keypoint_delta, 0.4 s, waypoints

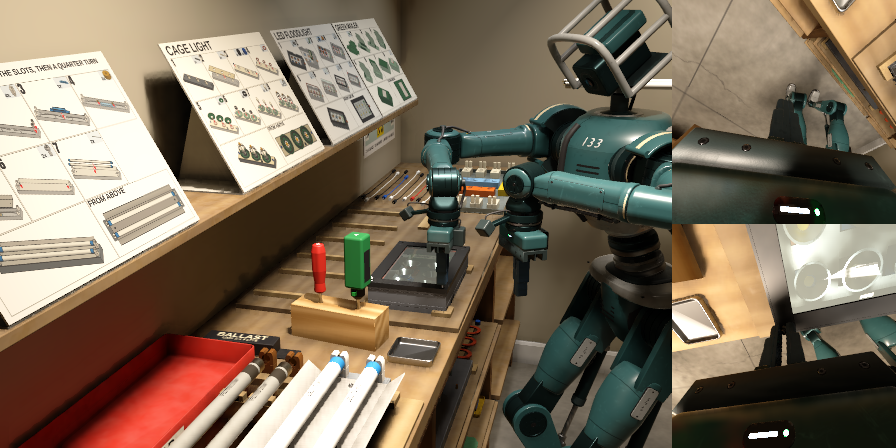R 213 580 1515, 0 100 -1, 32 1 95, 8. L 333 534 1327, 1 100 0, -19 1 98, 0. Base. Camera 675, -1 29 96, 100 2 0

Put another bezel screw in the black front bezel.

R503503500503500508498500493 L500500500 B500500500
